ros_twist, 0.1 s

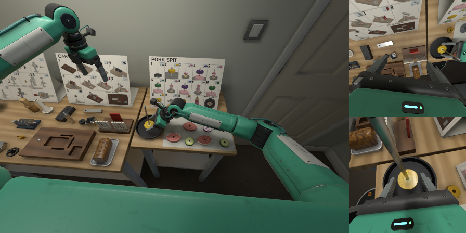R 523 175 38, -1 70 -71, 100 1 0, 69. L 600 404 282, 0 0 -100, -33 -94 0, 110. Base. Head 5 52. Camera 131 9 622, 62 5 -79, 8 -100 0

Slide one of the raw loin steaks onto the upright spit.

right_twist: {linear: {x: 0.004, y: -0.086, z: 0.080}, angular: {x: 0.00, y: 0.00, z: 0.00}}
right_gripper: {position: 0.069}
left_twist: {linear: {x: 0.000, y: 0.000, z: 0.000}, angular: {x: 0.00, y: 0.00, z: 0.00}}
left_gripper: {position: 0.110}
cmd_vel: {linear: {x: 0.000, y: 0.000}, angular: {z: 0.00}}
head: {pan: 0.00, tilt: 0.00}
